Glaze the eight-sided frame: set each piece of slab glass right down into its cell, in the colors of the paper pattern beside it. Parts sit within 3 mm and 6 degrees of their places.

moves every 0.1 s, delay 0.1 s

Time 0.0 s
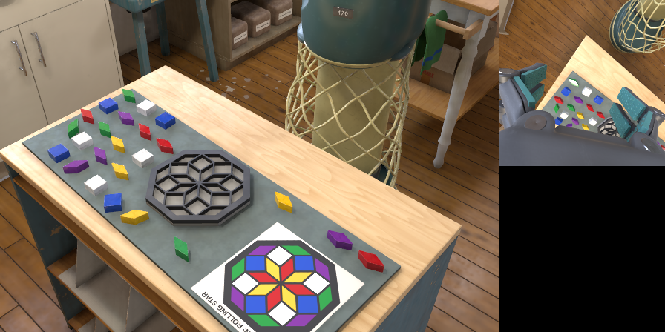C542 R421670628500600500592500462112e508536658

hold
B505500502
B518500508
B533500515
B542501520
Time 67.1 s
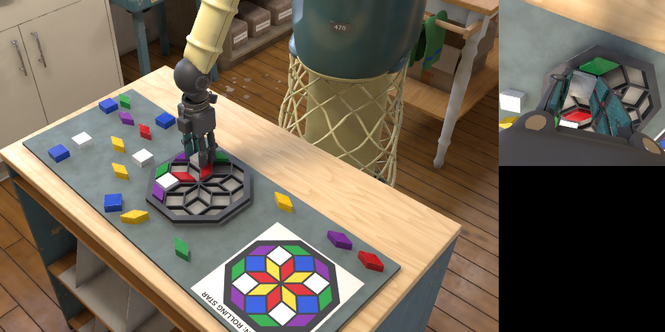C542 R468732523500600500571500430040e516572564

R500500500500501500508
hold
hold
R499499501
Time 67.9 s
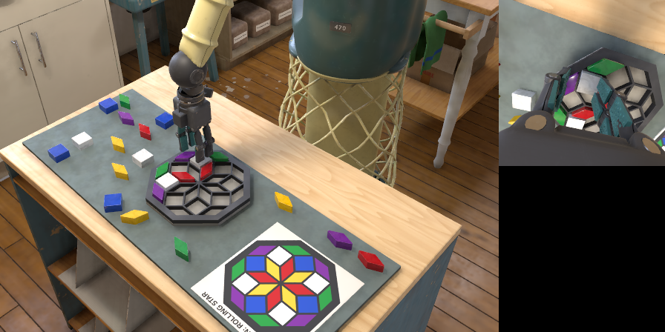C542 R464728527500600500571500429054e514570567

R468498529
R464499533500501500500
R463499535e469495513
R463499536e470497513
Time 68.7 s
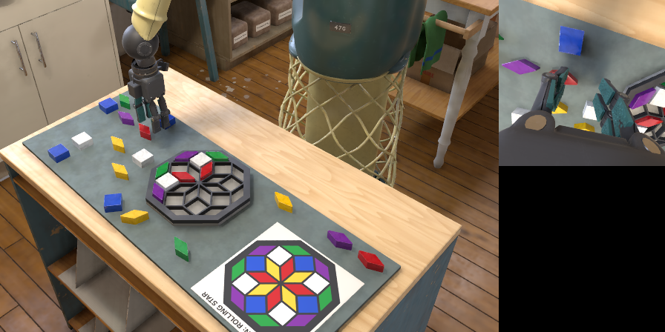C542 R432727555501600500569499428055e485564580

R464500535
R463500534
R462499534500501501500
R463500535
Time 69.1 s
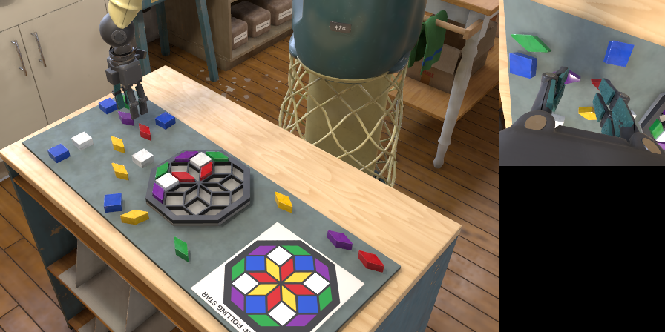C542 R418727569500600500569499428055e470564589

R463502535501501500500
R464504533
R471506527
R480506520e484506508
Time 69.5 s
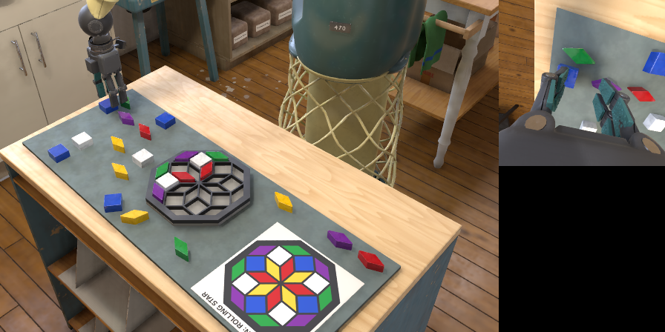C542 R401728584501600500568499427055e456566599

R490503510e493504501
R498500502
hold
hold
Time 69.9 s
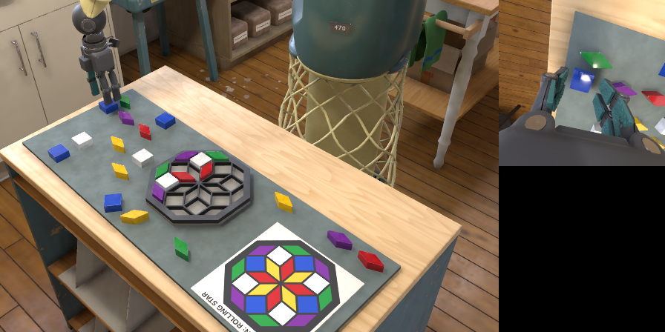C542 R395730590501600500568500427055e452567602

R500507499
R500514498
R500515499
R500511500
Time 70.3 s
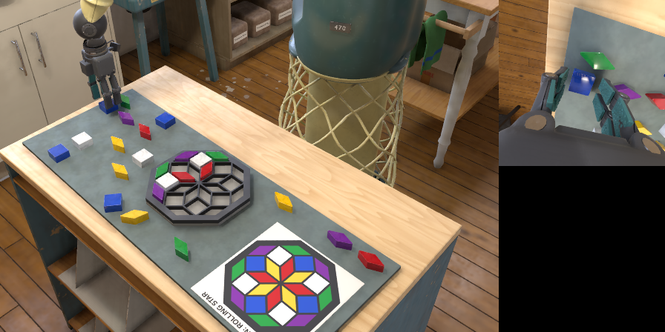C542 R395734589501600500568500427055e450570601

R501505500
hold
R501500500
R500500500500501500478
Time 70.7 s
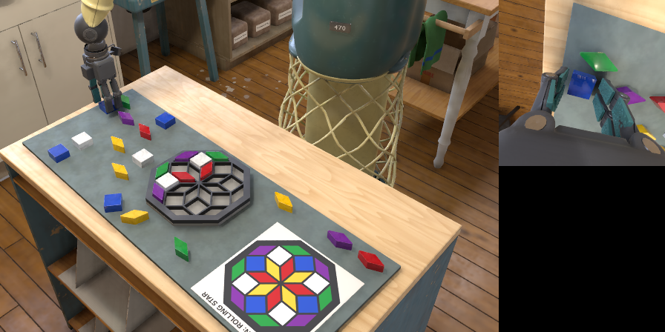C542 R395737589500600500568500427055e447572600

R500500500
hold
hold
R501498500
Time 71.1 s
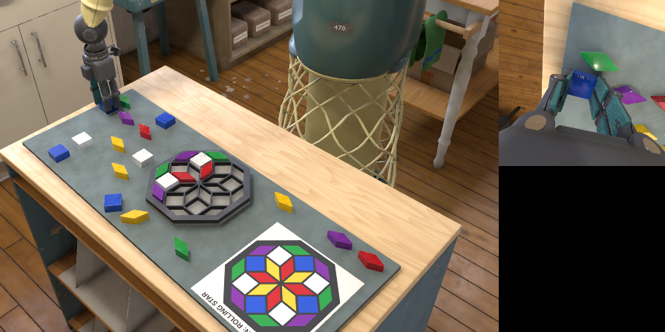C542 R395737589500600500568500426040e447572600

R501493500
R501486499500499500500
R506479493500496500504
R512475486500493501500
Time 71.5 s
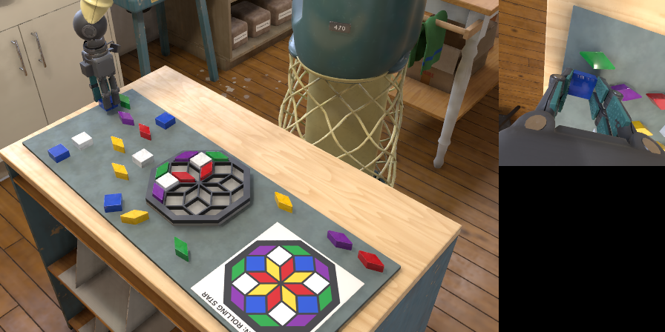C542 R395733589501600500569500427040e449570601

R520478478500490500500
R525484470500488500500
R529492463500488500500
R533498459500487499500e524498481
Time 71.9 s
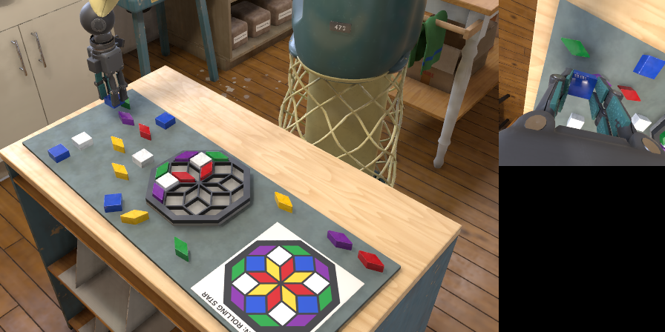C542 R405725578500600500579501439040e460564599

R535500458500487499500e523500480
R535499458499487500500e523500482
R535499458499487500500e523500484
R535499457499487500500e522502484
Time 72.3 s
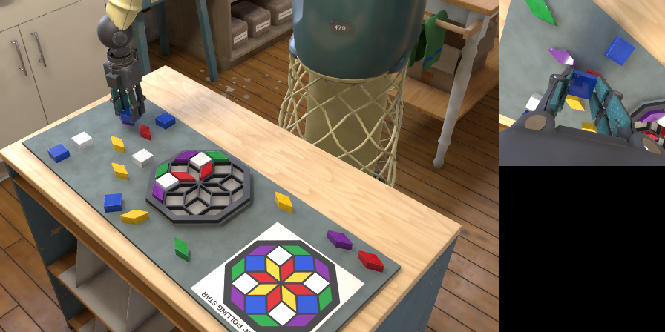C542 R420725559500600501590501456040e472563589

R535499457499488499500
R535499457500488499500
R535499458500487500500
R535500457499487500500
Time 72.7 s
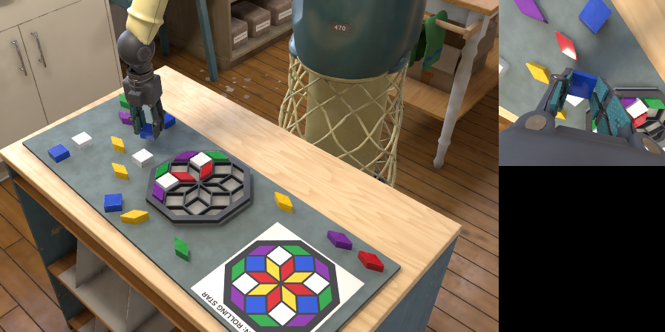C542 R434725543500600501596500472040e483565581

R535501458499487499500
R533501459499487499500
R527502467499489500500e516507487
R519502477500491500500e511506490
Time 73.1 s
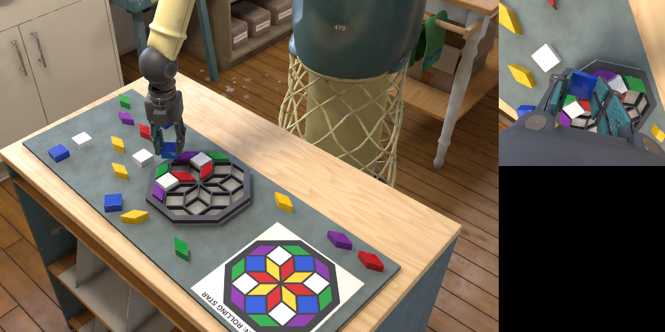C542 R450725522500600500600500494040e492567574

R510501488e503503495
Re499500500
R500500500499500499500
hold
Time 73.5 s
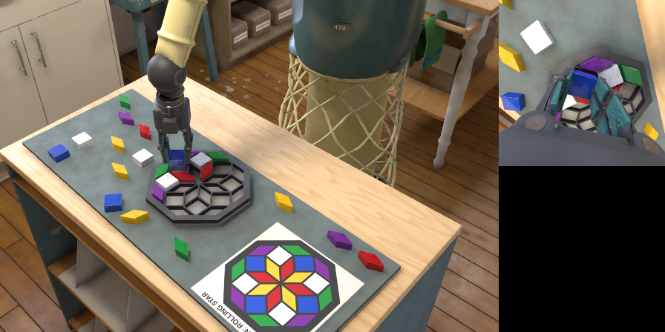C542 R454726517500600500600500500040e495569571

hold
R500504500
R499509499
R499511499
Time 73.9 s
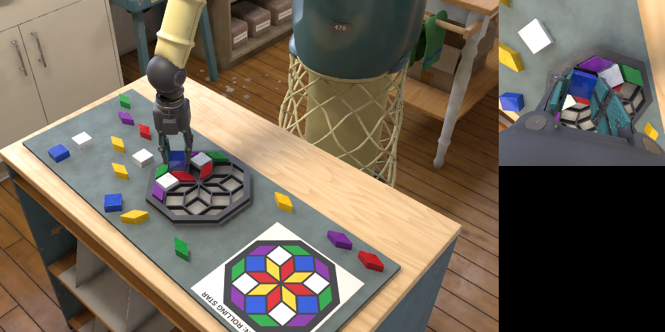C542 R454727517501600500600499500040e494569571

R499510500
R500508500
R500505500
R500502500
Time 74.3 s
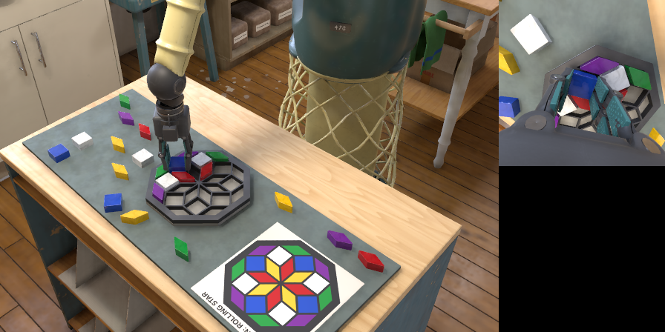C542 R454732517501600500600499500040e492572569

hold
R500500500500500501500
hold
hold
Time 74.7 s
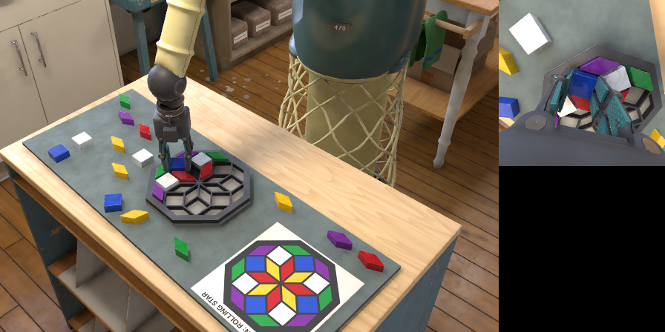C542 R454732517500600500600500500040e492573568

R500499500500500500515
R500499500500500500508
hold
hold
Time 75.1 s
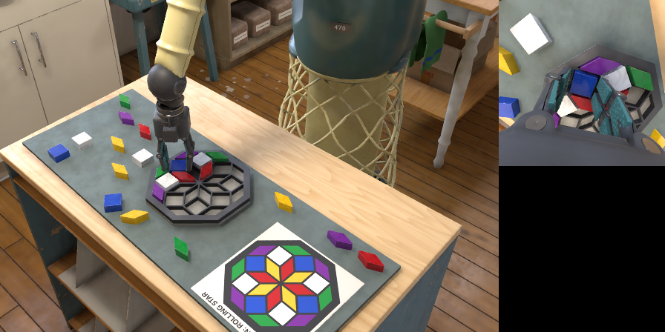C542 R454732517500600500600500500048e492573568

R500499502
R496493508500499500500
R491487515500498500494
R486488525500497500500e490487518
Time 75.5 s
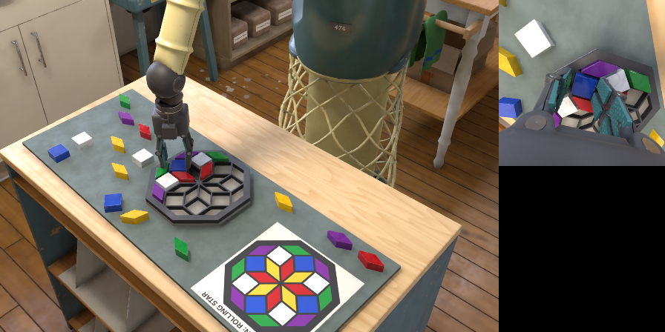C542 R452730519500600500600500501045e492572570

R481493533500496500500e483488519
R476496539500496500500e476489522
R473499544500496500500e472490525
R473500546500496500500e471492526
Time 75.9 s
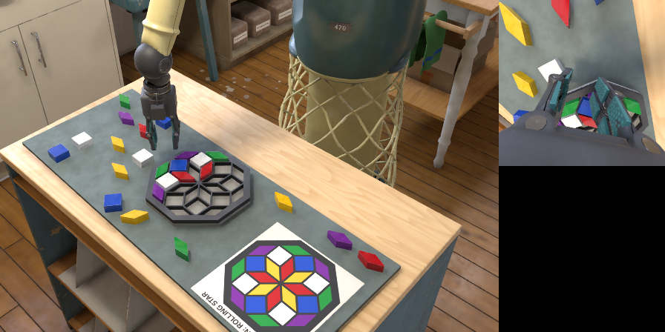C542 R443727534500600500600500507042e484566579

R473500546500496500500e472493526
R473499546501496500500e473493527
R473500546501497500500e474495528
R472500546501497500500
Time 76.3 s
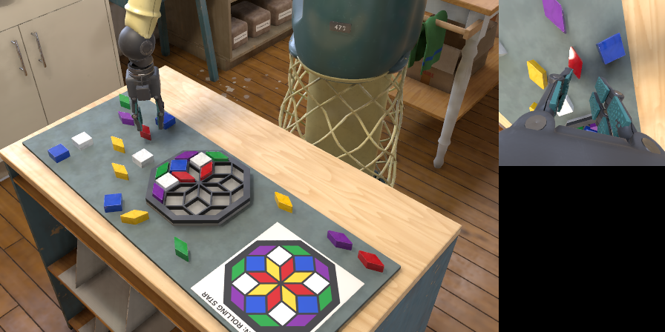C542 R431727555501600500599500513042e470563591

R472500547501496501500
R472499546500496501500
R473500546500496500500
R472502546501496500500
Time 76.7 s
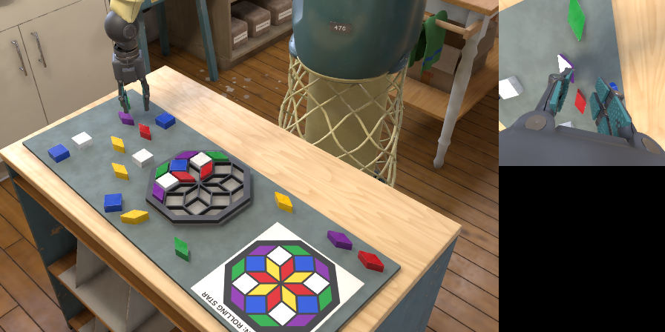C542 R420727573500600499598500518042e458561606

R473504544501496501500
R478505535501497501500
R485505525501498501500
R492503513
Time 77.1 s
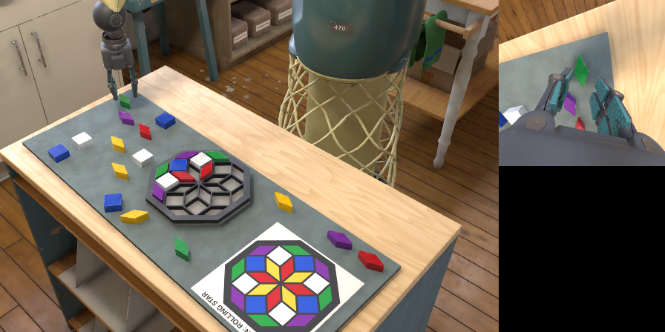C542 R408729593501600500597499524042e448562620

R498501504
hold
hold
R500507500
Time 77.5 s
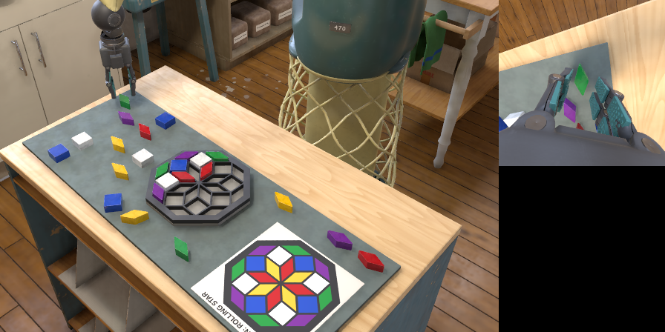C542 R406730595500600500597500524042e446562621

R500514501500501500500
R500514500
R500510500
R501505500
